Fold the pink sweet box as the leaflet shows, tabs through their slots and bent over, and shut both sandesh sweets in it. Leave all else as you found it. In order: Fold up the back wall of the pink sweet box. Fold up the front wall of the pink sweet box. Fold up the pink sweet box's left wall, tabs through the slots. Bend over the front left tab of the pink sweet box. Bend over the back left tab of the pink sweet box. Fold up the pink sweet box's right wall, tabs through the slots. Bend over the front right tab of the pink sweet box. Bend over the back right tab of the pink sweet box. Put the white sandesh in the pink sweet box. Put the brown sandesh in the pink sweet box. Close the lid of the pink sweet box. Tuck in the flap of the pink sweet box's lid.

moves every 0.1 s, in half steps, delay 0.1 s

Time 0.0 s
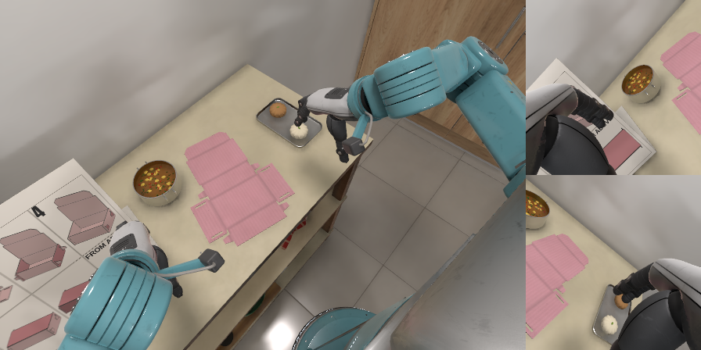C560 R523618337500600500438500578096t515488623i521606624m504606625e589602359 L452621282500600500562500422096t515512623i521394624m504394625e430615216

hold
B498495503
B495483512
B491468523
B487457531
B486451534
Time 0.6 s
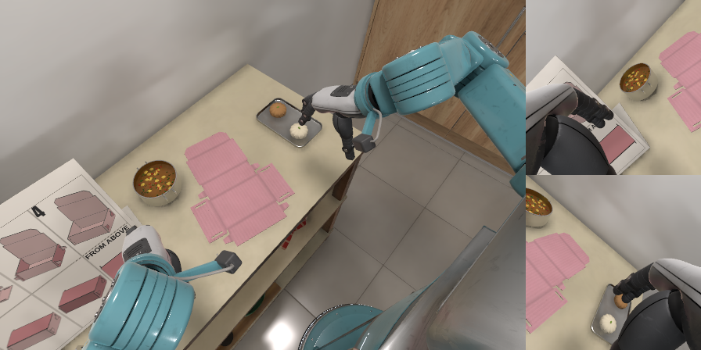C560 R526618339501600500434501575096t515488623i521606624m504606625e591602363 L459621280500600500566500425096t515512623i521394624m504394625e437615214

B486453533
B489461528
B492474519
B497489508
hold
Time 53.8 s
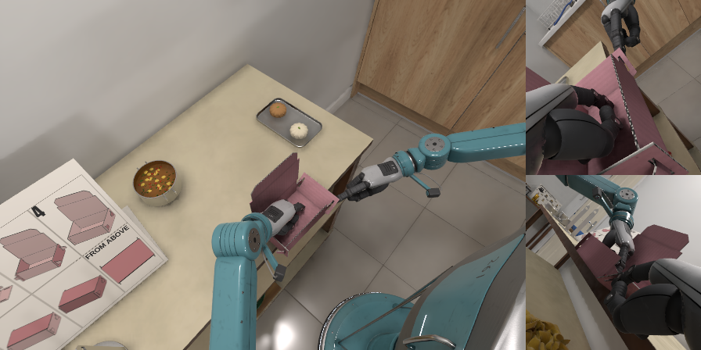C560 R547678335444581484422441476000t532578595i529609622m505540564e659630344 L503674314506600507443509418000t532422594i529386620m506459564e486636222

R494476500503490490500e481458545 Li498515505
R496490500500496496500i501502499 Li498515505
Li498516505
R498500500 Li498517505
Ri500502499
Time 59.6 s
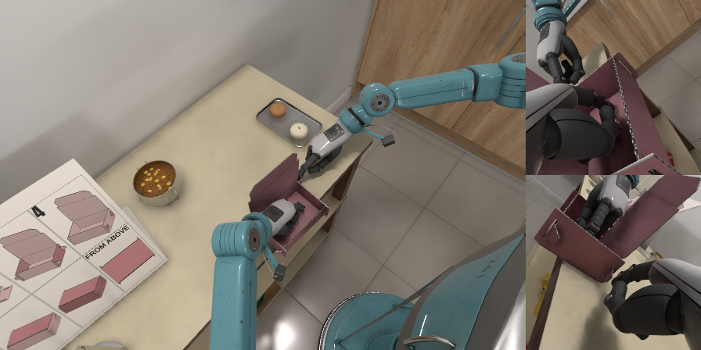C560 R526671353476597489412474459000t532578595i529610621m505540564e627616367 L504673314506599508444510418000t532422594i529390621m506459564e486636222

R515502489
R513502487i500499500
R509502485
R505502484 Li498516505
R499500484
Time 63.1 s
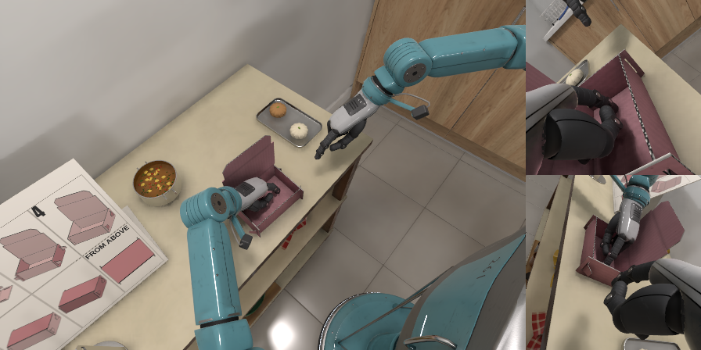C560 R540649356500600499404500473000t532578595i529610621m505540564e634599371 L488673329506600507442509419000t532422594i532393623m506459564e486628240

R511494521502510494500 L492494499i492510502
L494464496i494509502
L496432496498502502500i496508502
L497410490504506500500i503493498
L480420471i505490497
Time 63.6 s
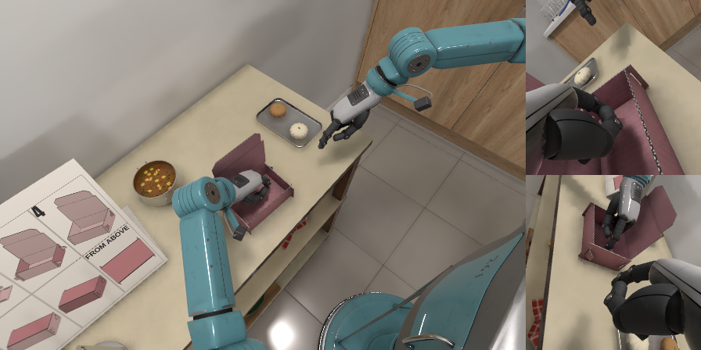C560 R543648361505600501402505481000t532578595i529610621m505540564e635598371 L485665330504600505442507419000t532422594i523402625m506459564e483625241

L459440453498500500500i505490497
R500502500 L449456435496496500500i503494498e464480448
L451464425494492502500
L458472417494488502500
L468476410494488502500
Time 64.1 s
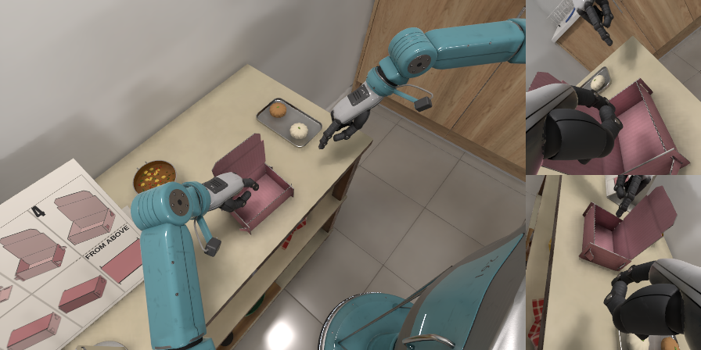C560 R543648361505600501402505480000t532578595i529610621m505540564e636598371 L476650316503600505443505418000t532422594i529391621m506459564e475620229

L475482401492488503500
L483488401492490503500
L491494432496494502500
L498498474
hold
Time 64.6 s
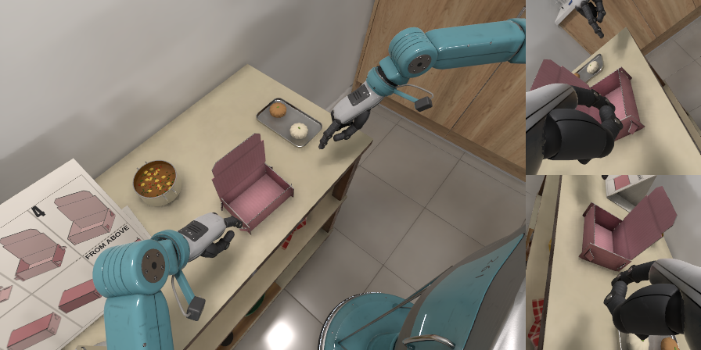C560 R543648361505600501402505480000t532578595i529610621m505540564e636598371 L470645292500600500451500413000t532422594i529390621m506459564e472618207

hold
B501500500
L500500500 B508498500
B521495500
B530492500
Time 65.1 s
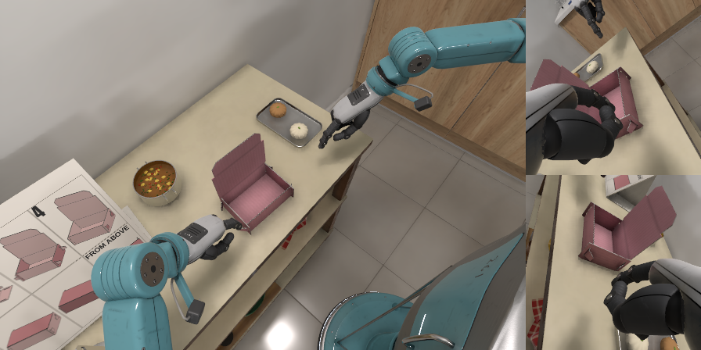C560 R543647361504600501402505480000t532578595i529610621m505540564e635598372 L470645293500600500451500413000t532422594i529390621m506459564e471618208

B530492500
B520495500
hold
hold
hold
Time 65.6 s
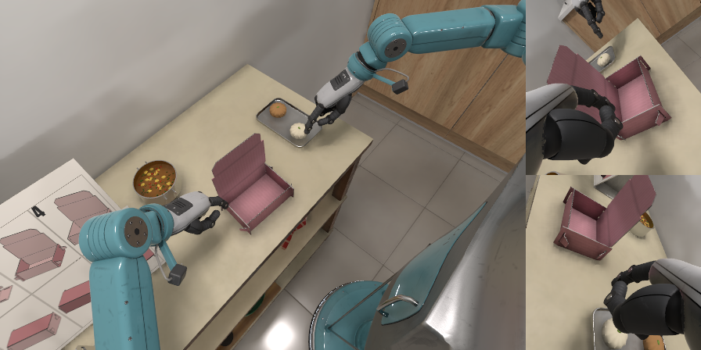C560 R535648373505600501402505480000t532578595i529610621m505540564e628598383 L463645304500600500451500413000t532422594i529390621m506459564e464618219

hold
hold
hold
hold
Rt501498502i499500500
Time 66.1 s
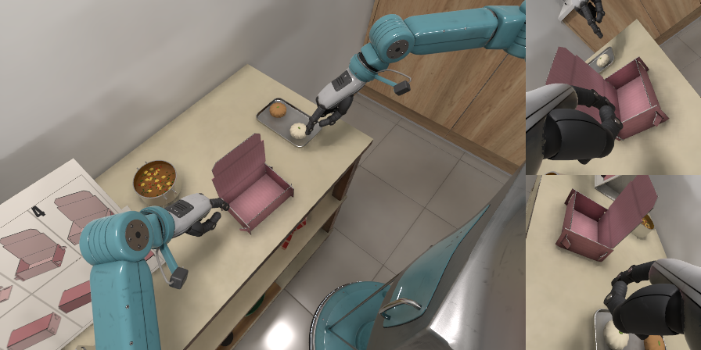C560 R536648372505600501402505480000t532578595i529610621m505540564e628598382 L463645303500600500451500413000t532422594i529390621m506459564e465618218

Rt500485515i496499501m500500502
Rt494453531i491497502m501501505
Rt489426528i491496502m501502507
Rt486428514i492496502m501501506
Rt487451500i494498501m500502506
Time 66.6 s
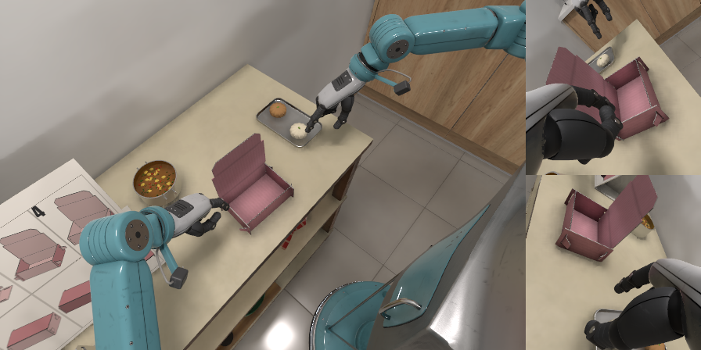C560 R536648372505600501402505480035t526524627i520607623m506542569e628598382 L463645303500600500451500413000t532422594i529390621m506459564e465618218

Rt492476495m500502504
Rt496490497
hold
hold
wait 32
R466520524500504504500t500507502i500494502
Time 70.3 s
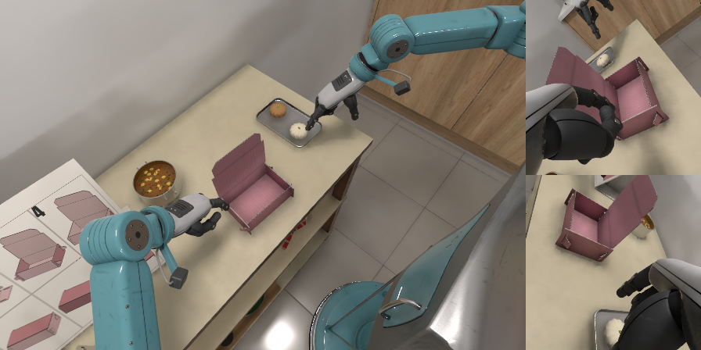C560 R536648372505600501402505480072t515488623i515606623m506544574e628598382 L463645303500600500451500413000t532422594i529390621m506459564e465618218

R431538551498510506500t500512502i500487502
R416548562499512508500t500516501i500483501
R422544557499512508500t500512500i500487500
R450528535500508506500t500509500i500490500
R481510513
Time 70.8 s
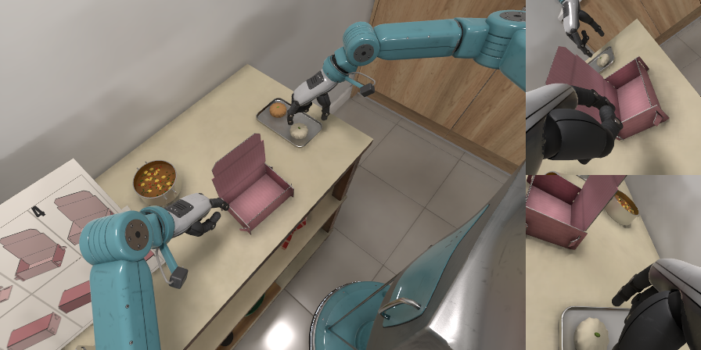C560 R520656383500600499401500488048t515503625i515589625m506544574e615604382 L463645303500600500451500413000t532422594i529390621m506459564e465618218

Rt500502500i500499500
Rt500509500i500493500m500500499
Rt500500499i500499500m499500500
Rt500503500i500499500m500500501
R500506500500506502500m500500501
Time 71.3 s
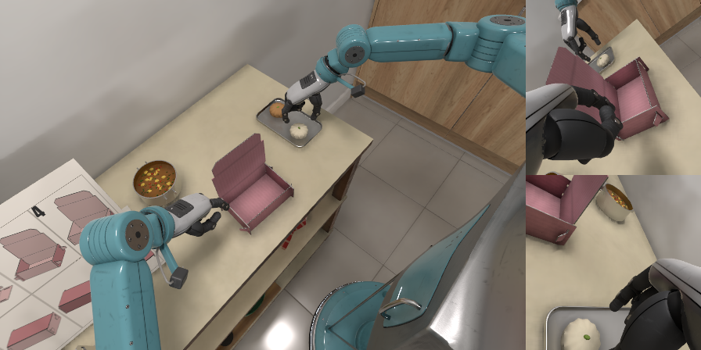C560 R518658385499600500401499489036t516511625i515581626m506544574e613605382 L463645303500600500451500413000t532422594i529390621m506459564e465618218

R498516500500518502500
R498524500500526500500
R498528500500528500500
R498528500500522502500
R498528500
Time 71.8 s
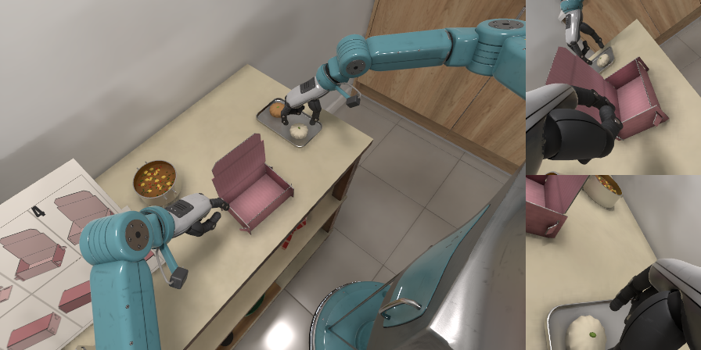C560 R517662385498600500400498506037t515511625i515582626m506544575e614607381 L463645303500600500451500413000t532422594i529390621m506459564e465618218

R500528500502502500500e496504498
R500528500
R500522502
R500512500
hold
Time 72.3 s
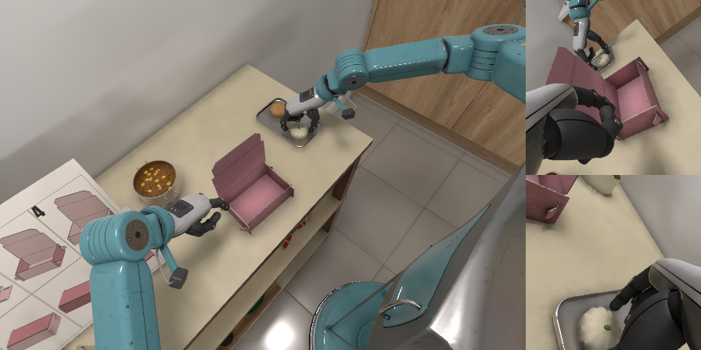C560 R517669385498600501401498510037t515511625i515582626m506544575e614609380 L463645303500600500451500413000t532422594i529390621m506459564e465618218

hold
Rt500502500i500498500
Rt500504500i500495500
hold
Ri500495500
Rt500504500i500495500
hold
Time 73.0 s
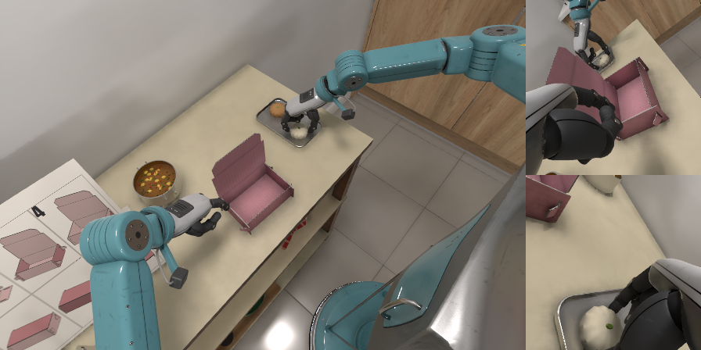C560 R517669385498600501401498510032t515513625i515576626m506544575e613610380 L463645303500600500451500413000t532422594i529390621m506459564e465618218

Rt500500499i500499500
Rt500504499i500496499m500500499
Rt501508499i501492499m500500497
Rt501511499i501489498
Rm500500497
Rt501512499i501490498m500500497
Rm500500497
Rm500500497
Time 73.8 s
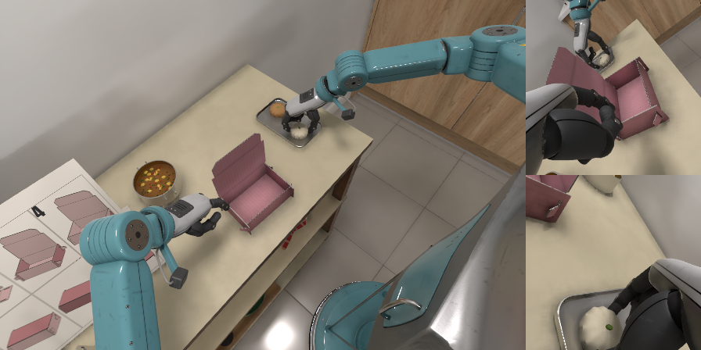C560 R517670385498600501401498510030t515514624i515574625m506544571e613610380 L463645303500600500451500413000t532422594i529390621m506459564e465618218

Rm500500497
hold
Rm500500497
hold
R500502500m500500497
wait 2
R502470500m500501499
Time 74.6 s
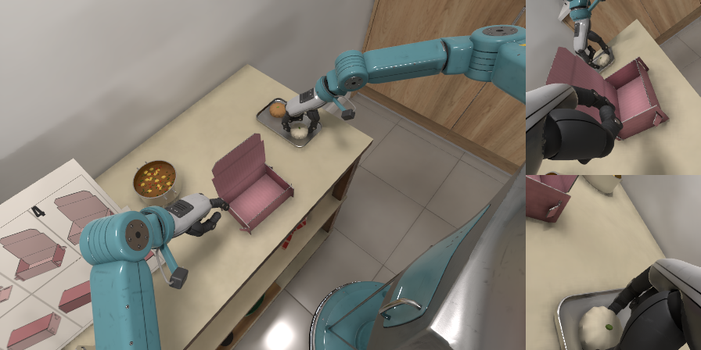C560 R517669385498600501401498510030t515514624i516574625m506544564e613610380 L463645303500600500451500413000t532422594i529390621m506459564e465618218

R502440500
R500436500
R498454496500496502500
R497472488500492502500
R496480478502490504500
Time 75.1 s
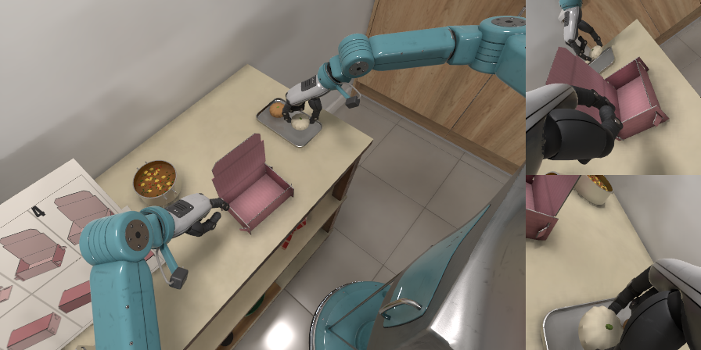C560 R517658384497600501400497509030t515514624i515574625m506545563e615605382 L463645303500600500451500413000t532422594i529390621m506459564e465618218

R496486466502490504500
R495488454502490504500
R492490440502490504500
R491490430502490504500
R488492419502490504500
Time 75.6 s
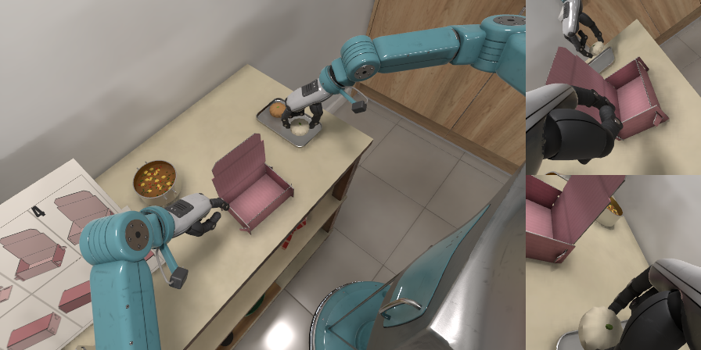C560 R516654374494600503400494500030t515514624i515574625m506545563e615605382 L463645303500600500451500413000t532422594i529390621m506459564e465618218

R488494411502490504500
R487498403502490504500e470514496
R487500403502490504500
R492498436
hold
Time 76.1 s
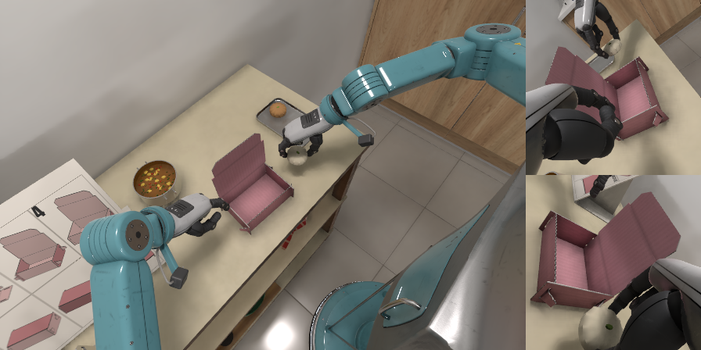C560 R513653351490599505401490490030t515514624i515574625m506545563e608609381 L463645303500600500451500413000t532422594i529390621m506459564e465618218

hold
hold
R462502473498500502500
R424502447496502504500
R412502438496504506500
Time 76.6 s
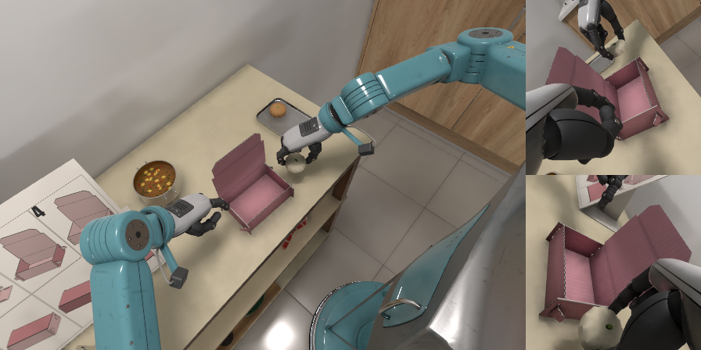C560 R512653347489599504401490490030t515514624i515574625m506545563e604611379 L463645303500600500451500413000t532422594i529390621m506459564e465618218

R420502445496504506500
R433502452496504506500
R443504460497504508500e448512469
R454506471497504508500
R465508480496504506500
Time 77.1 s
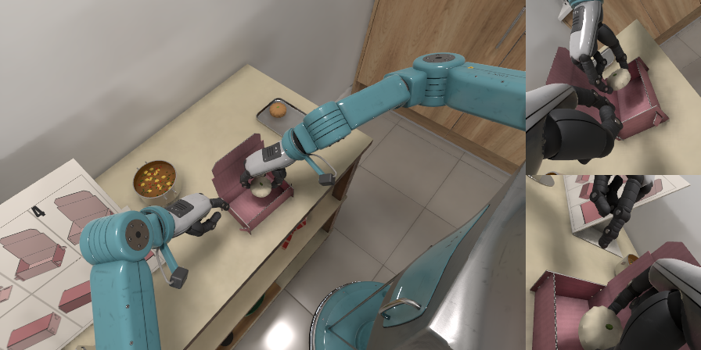C560 R490654332484599501401484494030t515514624i515574625m506545563e584617370 L463645303500600500451500413000t532422594i529390621m506459564e465618218

R475522488
R481534491498502502500
R488544497
R494548498500500502500
R498542500
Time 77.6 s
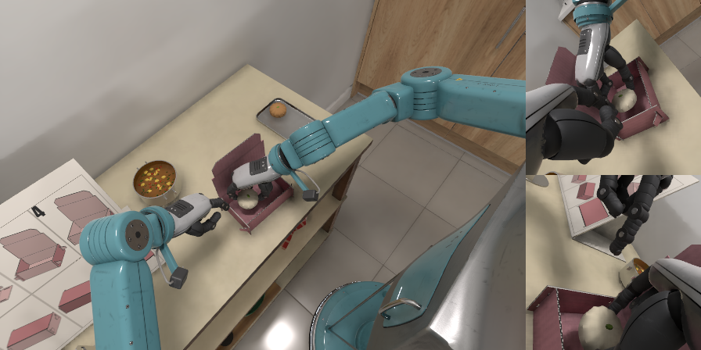C560 R483661328481598499402481497030t515514624i516574625m506545563e580621365 L463645303500600500451500413000t532422594i529390621m506459564e465618218

R500530500
R500520500
R500514500
R500508500
hold
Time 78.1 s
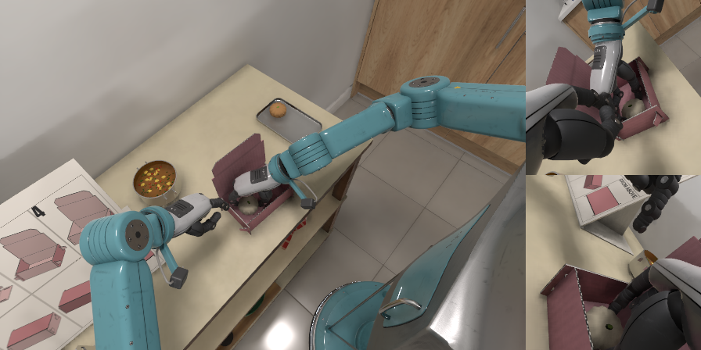C560 R483668328481598499402481496030t515514624i516574625m506545563e581625363 L463645303500600500451500413000t532422594i529390621m506459564e465618218

hold
Rt500506499i500495499
Rt501500500i500499500
R500504500t500499500i500501500
Rt500498500i500501500
Rt500497500i500502500
